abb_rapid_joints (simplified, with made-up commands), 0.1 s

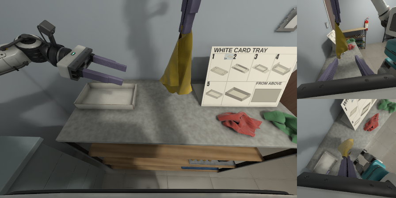R joints 145 7 -129 58 -32 101 101, 478 -100 1274, 0 0 -100, -90 -43 0, 2. L joints 93 62 -91 99 -23 56 -75, 461 99 1135, -1 -94 -34, -100 1 -1, 70. Torso joints 387. Base. Head 0 49. Camera 148 0 1353, 66 0 -75, 0 -100 0
T_ROB_R: MoveAbsJ [144.9,7.3,-129.0,57.8,-31.6,101.3,100.9], v10, fine, tool0;
T_ROB_R: g_MoveTo 1.8;
T_ROB_L: MoveAbsJ [92.7,62.3,-91.3,99.4,-23.5,56.4,-75.2], v10, fine, tool0;
T_ROB_L: g_MoveTo 70.1;
Set_torso [386.8];
Set_base [0.0,0.0,0.0];
Set_head [0.0,48.6];

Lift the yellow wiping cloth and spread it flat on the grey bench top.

T_ROB_R: MoveAbsJ [144.8,7.3,-128.6,57.6,-31.9,101.5,109.8], v20, fine, tool0;
T_ROB_R: g_MoveTo 0.0;
Set_base [-0.1,0.0,0.0];
Set_head [0.2,48.5];
